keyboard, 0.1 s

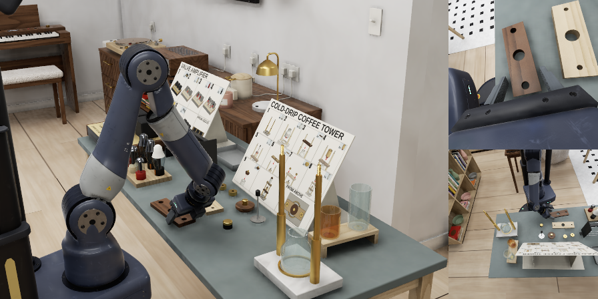R -139 745 1419, -39 74 54, 81 0 58, 70. Base. Camera 762, -1 36 93, 100 2 0

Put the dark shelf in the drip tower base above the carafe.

-
